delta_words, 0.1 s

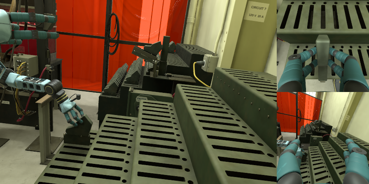R -260 46 548, 42 7 90, 89 -24 -40, 112, tips 19 -66 131, 19 66 131, -19 66 131, -19 -66 131. L -259 525 1016, 62 78 -3, -5 0 -100, 21, tips 18 18 130, 19 -19 130, -19 -19 130, -19 19 130. Base. Camera 742, 3 31 95, 99 -11 0

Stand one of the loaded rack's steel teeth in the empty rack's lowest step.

R left 2 up 1 near 2 tipaway 0 L left 2 down 10 near 2 tipright 1 close 15t500471485i500541472m500541472r500460472 B500500500
